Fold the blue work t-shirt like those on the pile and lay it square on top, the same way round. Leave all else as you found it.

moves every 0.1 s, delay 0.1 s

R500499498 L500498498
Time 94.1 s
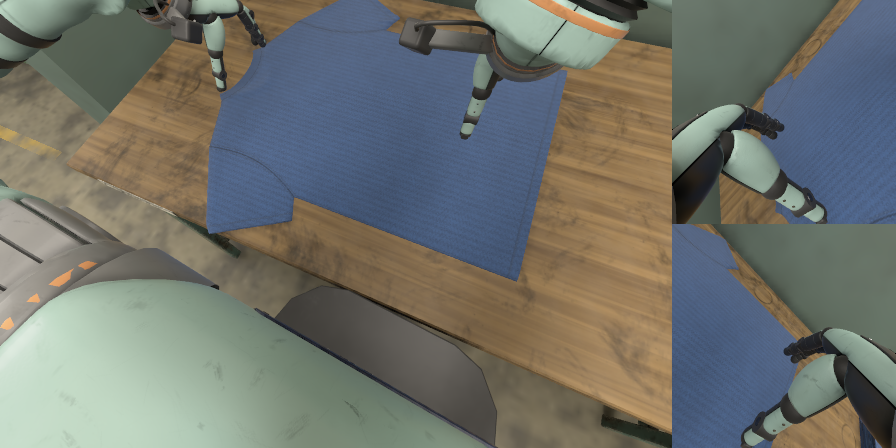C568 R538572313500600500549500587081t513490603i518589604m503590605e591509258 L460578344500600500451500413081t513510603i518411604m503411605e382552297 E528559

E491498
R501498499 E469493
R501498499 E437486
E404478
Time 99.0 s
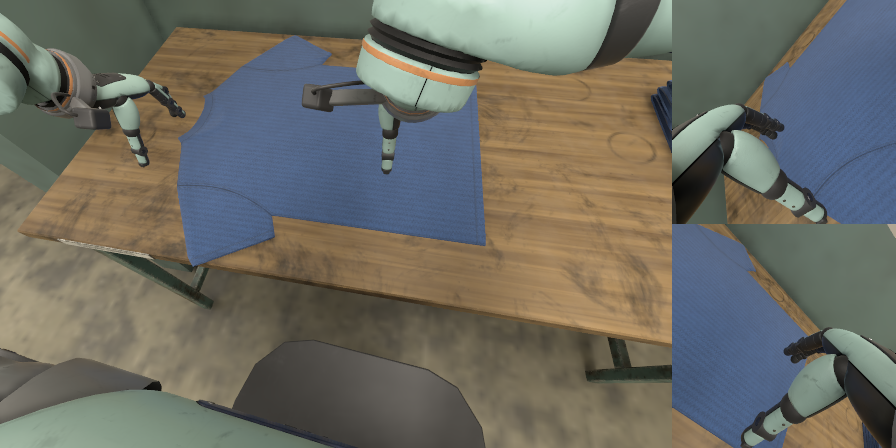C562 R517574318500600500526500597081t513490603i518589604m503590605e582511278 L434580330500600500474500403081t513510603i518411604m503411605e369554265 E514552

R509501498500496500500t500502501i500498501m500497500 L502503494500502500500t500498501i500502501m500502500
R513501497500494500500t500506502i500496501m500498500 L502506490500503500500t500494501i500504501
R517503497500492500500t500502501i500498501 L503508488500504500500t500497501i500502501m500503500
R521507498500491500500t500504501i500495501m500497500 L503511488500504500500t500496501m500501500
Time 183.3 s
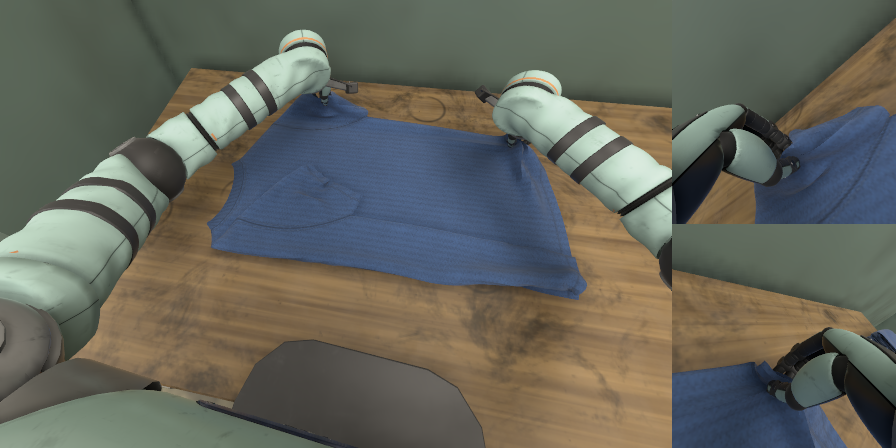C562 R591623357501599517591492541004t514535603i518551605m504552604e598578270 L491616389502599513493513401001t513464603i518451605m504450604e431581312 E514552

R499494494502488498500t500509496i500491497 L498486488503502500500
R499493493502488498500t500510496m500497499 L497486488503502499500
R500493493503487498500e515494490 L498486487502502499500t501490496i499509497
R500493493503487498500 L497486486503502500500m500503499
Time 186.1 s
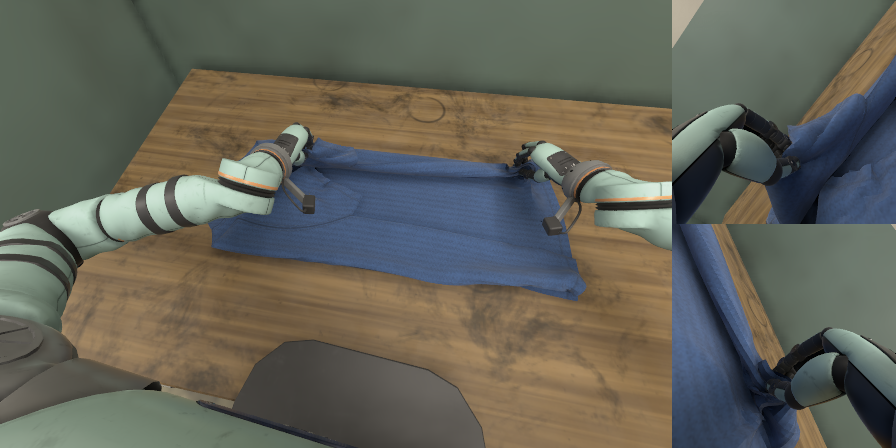C562 R588620337509588547461460583003t516535603i518550605m504551604e627564237 L482611344509588546468547417000t513464603i517451605m504451604e397590290 E514552

R499503496502491494500 L498510491503502501500
R499503496501495497500 L498509491
R499502496 L498509492
R499502496 L498509493
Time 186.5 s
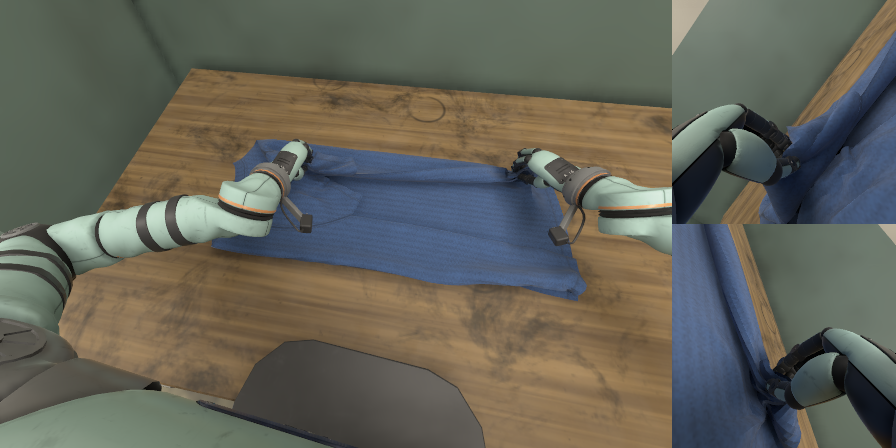C562 R588622336510587549452461579003t516535603i518550605m504551604e627563237 L481615340509587548467549419000t513464603i517451605m504451604e396592287 E514552

R500503496 L499509494
R500502497 L499508495
R499502498 L499507495
R499502498 L499507496
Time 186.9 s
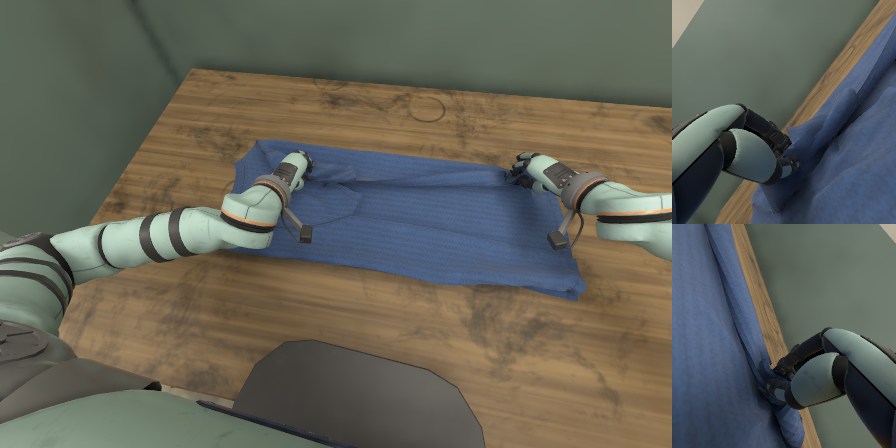C562 R587624335509587549453461579003t516535603i518550605m504551604e627565236 L481620338509587548467549419000t513464603i517451605m504451604e395595284 E514552

R500501498 L499506497
R500501498 L499505497e499500500
L499504497
R499500499 L499502498
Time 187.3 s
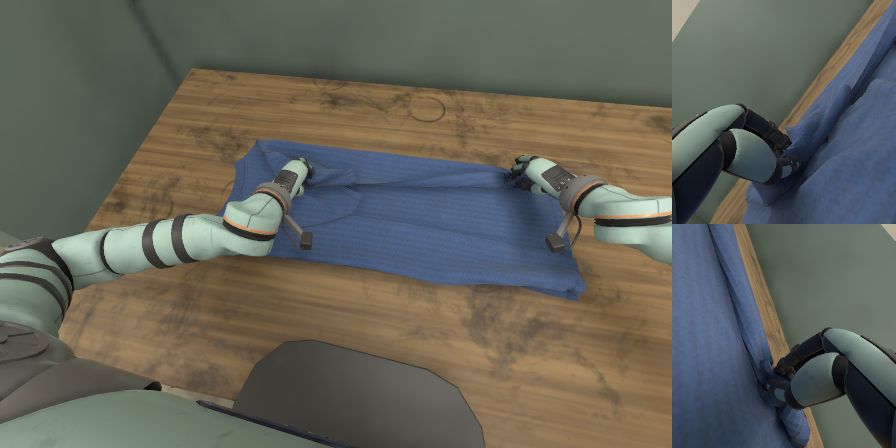C562 R587624334509587549453461579003t516535603i518550605m504551604e627566235 L481623337509587548467549419000t513464603i517451605m504451604e395595283 E514552

R499499499
hold
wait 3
R500499500 L500499501
hold
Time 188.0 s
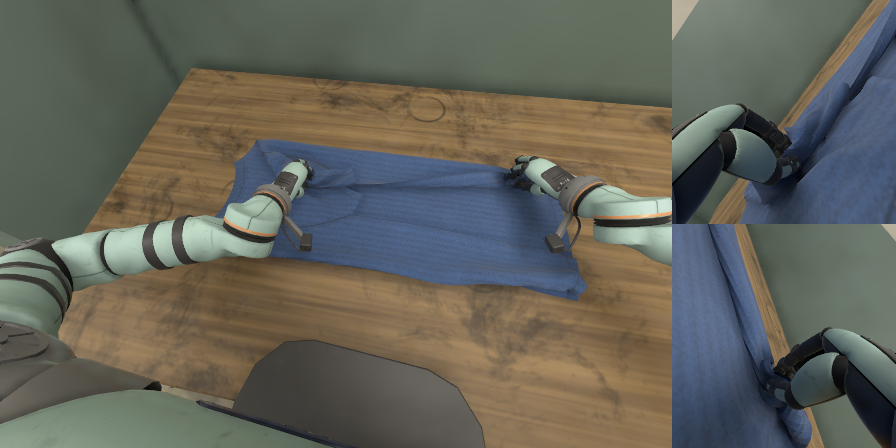C562 R587625334509587549453461579003t516535603i518550605m504551604e627566235 L481623337509587548467548419000t513464603i517451605m504451604e395595283 E514552

hold
L500498500
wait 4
L499498498
L499496497
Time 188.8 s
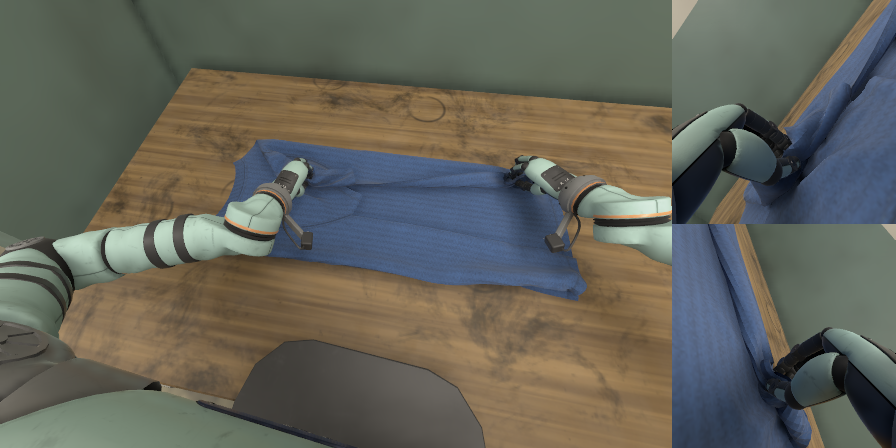C562 R587625334509587549453461579003t516535603i518550605m504551604e627566235 L481623338509587548467548419000t513464603i517451605m504451604e395595283 E514552

L499495496
R500498498 L499495495
L499495493
R499498498 L498496492
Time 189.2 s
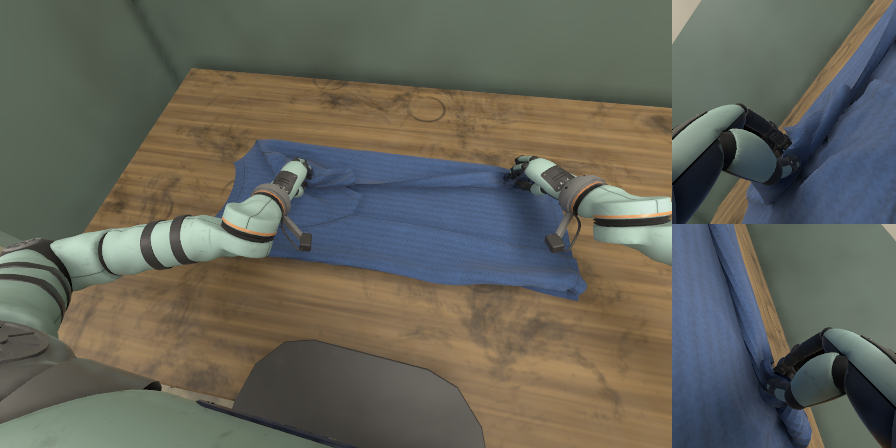C562 R587625334509587549453461579003t516535603i518550605m504551604e627566235 L480622336509587548467548419000t513464603i517451605m504451604e394595282 E514552

R499497498 L498498492
L498499493
R500498498 L499500493
R500498498 L499501493
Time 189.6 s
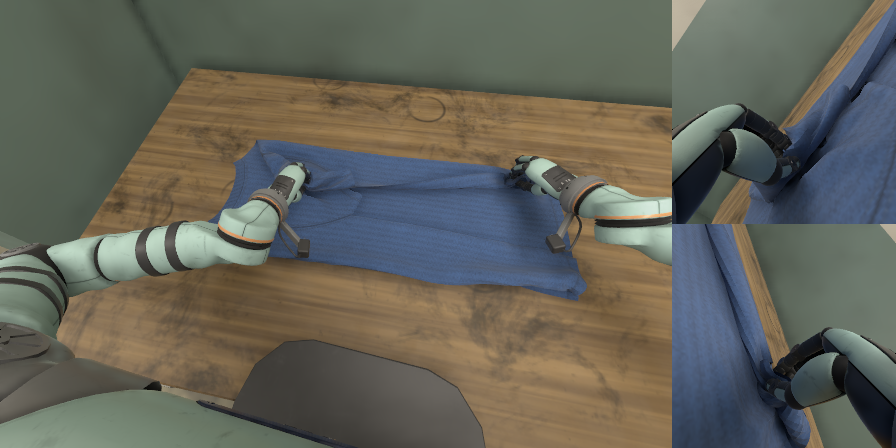C562 R587624334509587549453461579003t516535603i518550605m504551604e627566235 L480621333509587548467549419000t513464603i517451605m504451604e394596281 E514552

L499501494
R499498499 L499501496
L499500498
hold
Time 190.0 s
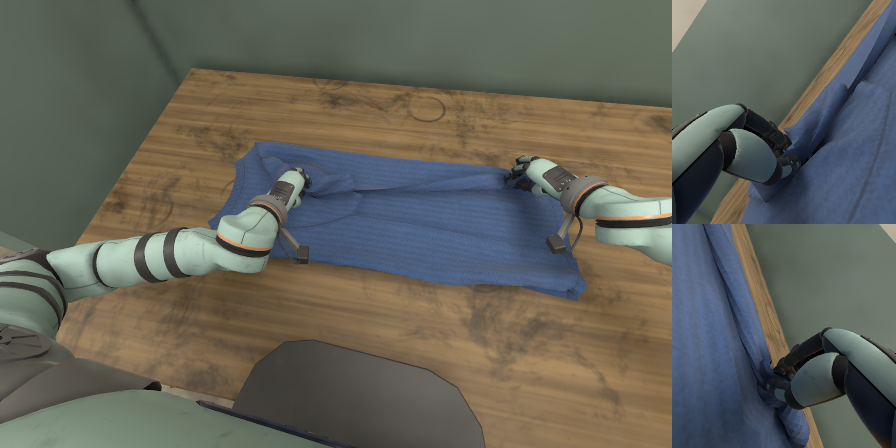C562 R587624334509587549453461579003t516535603i518550605m504551604e627566235 L479622331509587548467548419000t513464603i517451605m504451604e393597279 E514552

R500498499
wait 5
R499498499499500500500t498508497 L500498499499500500500t501492497i500509497m500501500
R499497499497501501500t498501499i500496498m500500501 L500497499497500500500t500498499i500504498m500499500
R500496500496503501500t497490501i500504500m500505501 L499496499496499501500t499510501i500495500m500493501e501496506
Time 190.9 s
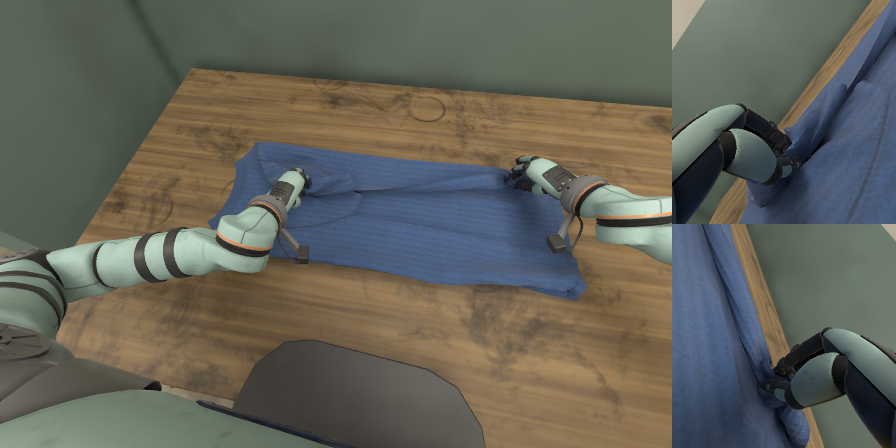C562 R587624333509587548453461579003t516535603i518550605m504551604e627565235 L480622331509588547467547419001t513464603i518451605m504451604e393596279 E514552

R499496499495503501500i500503500m500502501 L499496500495499501500t499508501i500497500m500497501
R499495499494503501500t497485501i500509500m500508500 L500496500494499501500t499515501i500491500m500493501
R499494499494504501500t498493501i500504500m500502500 L500495500494499501500t500506501i500496500m500498500
R500494500494504502500t499492500i500507500m500507500 L500495500494499501500t500509500i500492500m500493500
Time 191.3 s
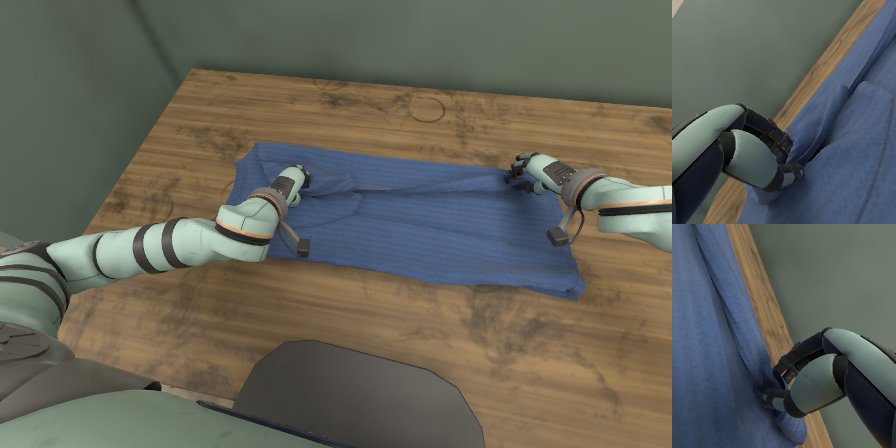C562 R587623333510591539459468585022t513522604i518557605m504557605e627559239 L479621331507592539467539414020t512477604i518445605m504445605e394595282 E514552

R500494500493504502500t500498500i500502500m500502500 L500494500493499501500t500502500i500498500m500498500
R500493499492504501500t500493500i500507500m500508500 L499494500492499501500t500507500i500493500m500493500
R499493499492504502500t500498500i500502500m500502500 L499493500492499501500t500502500i500498500m500498500
R499493499492505502500t500493500i500507500m500507500 L500493500492499501500t500507500i500493500m500493500
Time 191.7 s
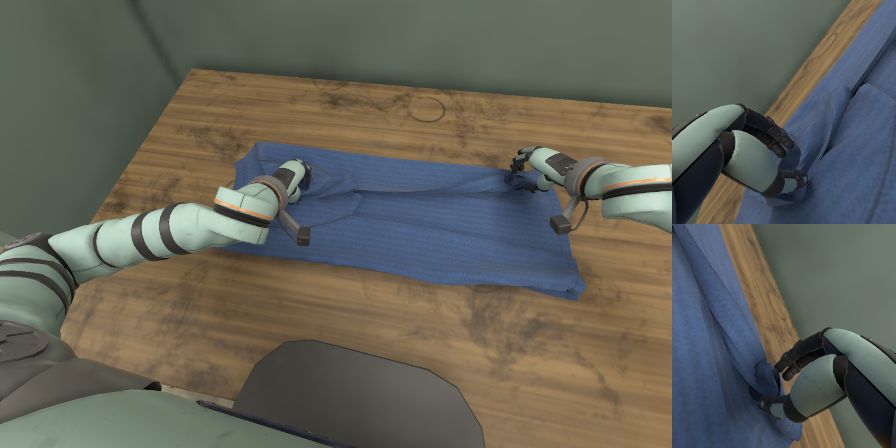C562 R587621333509596528465476591033t512517604i518562605m504562605e626552243 L479619331505596528468528410030t512482604i518439605m504439605e396594285 E514552

R499493499492505502500t500498500i500502500m500502500 L500493500492499501500t500502500i500498500m500498500
R499492500492505502500t500492500i500507500m500507500e495483512 L500493500492499502500t500507500i500493500m500493500
R499492500492505502500t500498500i500502500m500502500 L500493501492499502500t500502500i500498500m500498500e505493512
R499492499492505502500t500493500i500507500m500507500 L500493501492499501500t500507500i500493500m500493500
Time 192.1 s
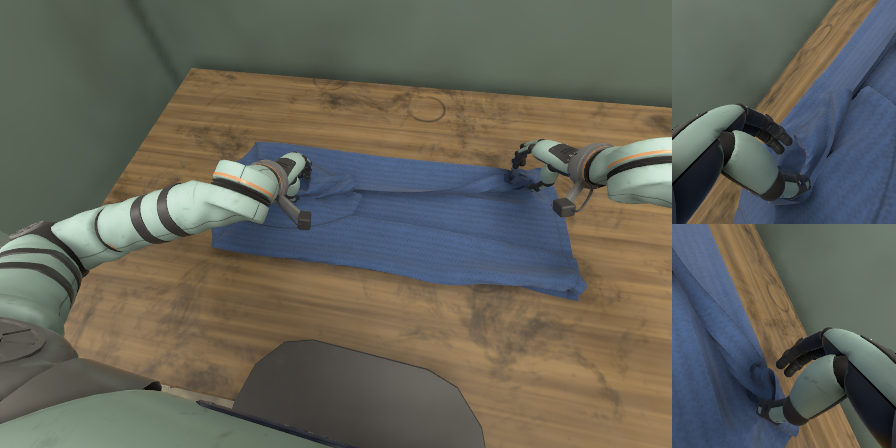C562 R587618333507598517472485595042t512512604i518566605m504567605e625547246 L479617331502598518468518407039t512486604i518435605m504435605e398593288 E514552

R499492499492505502500t501498500i500502500m500502500 L500492500492499501500t501502500i500499500m500499500
R500493499492504501500t501493500i500507500m500507500 L500493499492499501500t501507500i500494500m500493500
R500493500493504501500t500498500i500501500m500501500 L500493500493499501500t500502500i500499500m500499500
R499493500494504502500t500493500i500506500m500506500 L500494501494500501500t500507500i500493500m500493500
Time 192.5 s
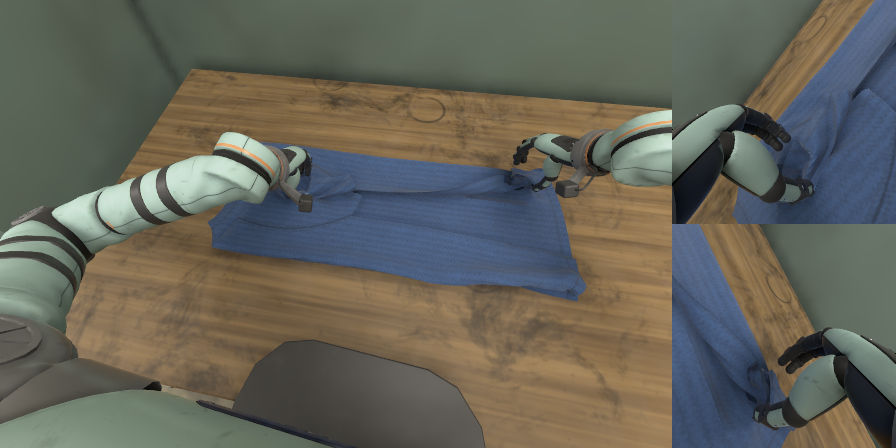C562 R587616333505600505479496598052t513508604i518572605m504572605e623542249 L480615331500600506470506405048t513491604i518430605m503430605e400590293 E514552

R500494499494504502500t500498500i500501500m500501500 L499494500494500501500t500502500i500499500m500499500
R500494499494503501500t500493500i500507500m500507500 L499494499494499501500t500507500i500493500m500493500
R499494499495503501500t500491500i500509500m500509500 L500494499495499501500t500510500i500490500m500490500
R499495499495503501500 L500495500496500501500t500510500m500490500
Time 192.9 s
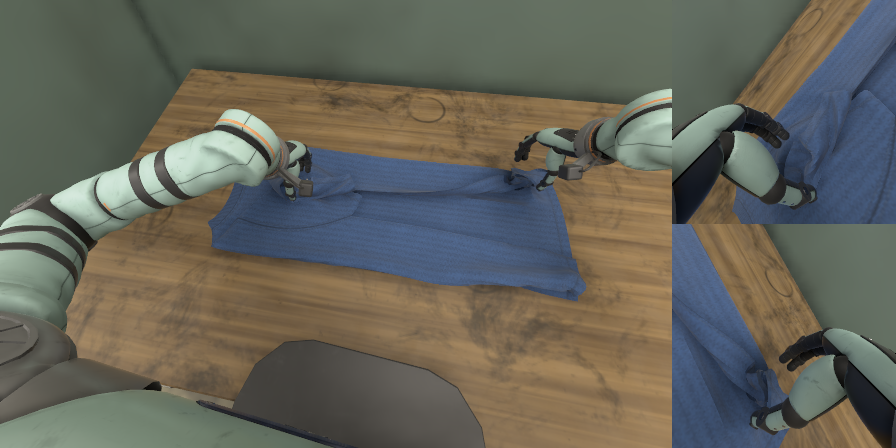C562 R587614332503600496485504599062t513502604i518576605m504576605e622539251 L479613331499600497470496405059t513496604i518425605m503425605e401587296 E514552

R500495499496502501500 L500496500496500501500
hold
L499498499499499500500
hold
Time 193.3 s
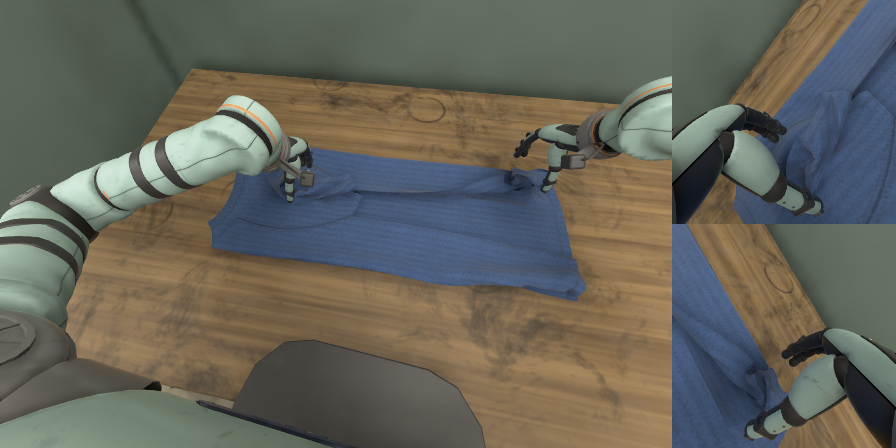C562 R587613332501600491487509599075t513495604i518583605m503583605e621537252 L479612331497600492471492405075t513505604i518417605m503417605e402585298 E514552

hold
R498499501499498500500 L501499502499502500500i500499500
R497499503498496499500t500498500i500502500m500502500 L503499505498503501500t500502500i500498500m500498500
R497499505497493499500 L503499508497504501500
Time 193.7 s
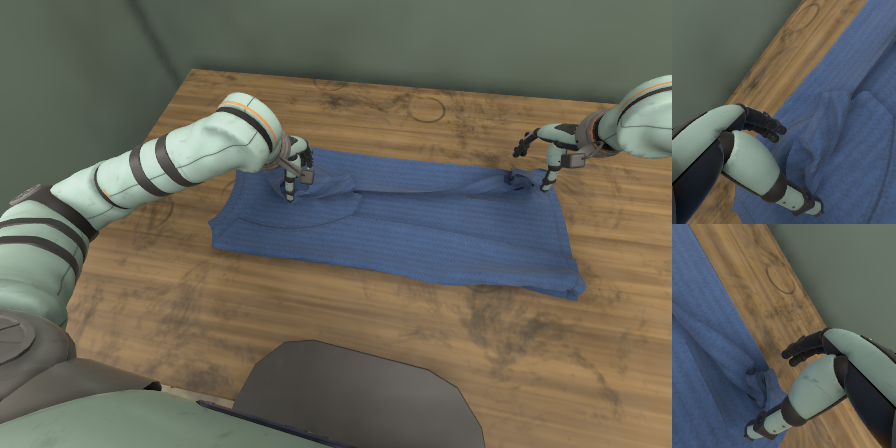C562 R587613333502600490485510598076t513495604i518583605m503583605e621537253 L480612332497600491470490405076t513505604i518416605m503417605e403585298 E514552

R497499506496490498500t500498500i500502500m500502500 L504499510496505501500t500502500i500498500m500497500
R496499505495488498500t500498500i500502500m500502500 L504500510496506502500t500502500i500498500m500497500
R497499503494487498500i500502500m500503500 L504501509495506502500i500498500
R497500502494486498500t500497499i500502499m500503500 L503502507494507502500t500503499i500498499m500497500
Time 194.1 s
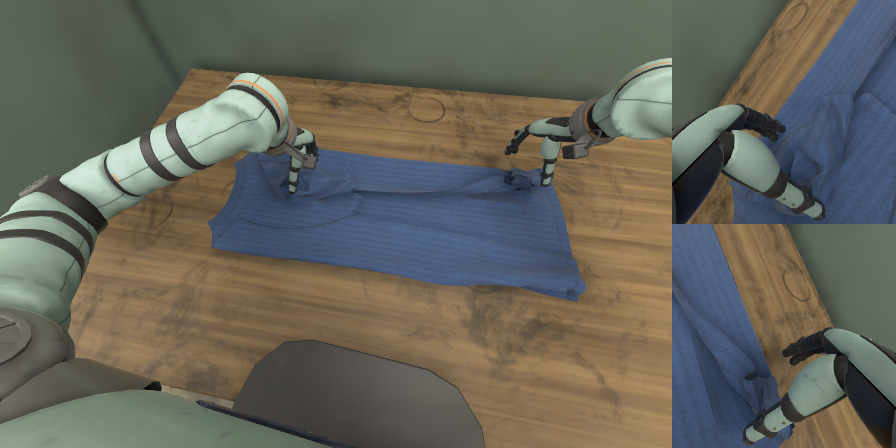C562 R586613335506599484470517594081t512493604i518587605m503586605e618538257 L481613336493599485462483409081t512507604i518413605m503413605e406584301 E514552

R498501501495486498500t500498500 L501504504495507502500
R499503499496489498500t500498499i500502499m500502500 L500508501497504501500i500498499
R499507498497492499500i500503499 L499512499m500499500
R500512497 L499512498500501500500
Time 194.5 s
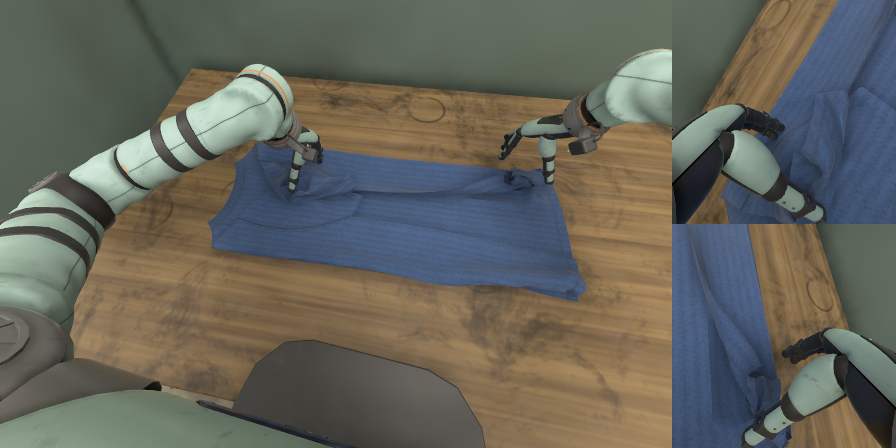C562 R585615335512597478454525585081t512490603i518585605m503589605e616541261 L482616338489597479456476413081t512510603i518411604m503411605e408584302 E514552

R501515496m500501500 L499510498
R502511494500500499500 L498506496
R503503494 L498502494
R503500493 L498500493
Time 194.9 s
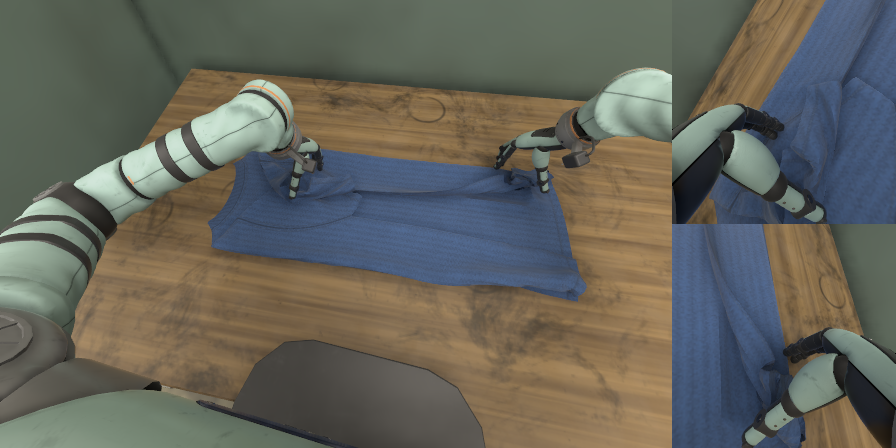C562 R586621334513597478452526584081t512490603i518588605m503590605e616544261 L481621336489597479455476414081t512510603i518411604m503411606e407587299 E514552

R503499492e502497498 L497499492
R504499492 L497499492
R504500492 L497499491
R505500492 L497499491
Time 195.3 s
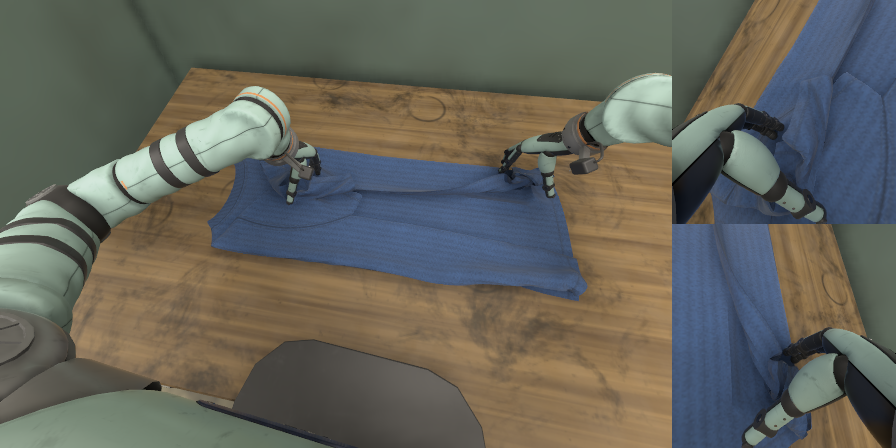C562 R588621330513597478452526584081t512490603i518588605m503590605e618543258 L480621333489597479455477414081t512510603i518411604m503411606e405587298 E514552

R506499491 L497499491
R505499490 L496499490499500500500e498503496
R505499490 L496499490
R505499491 L496499490499501501500
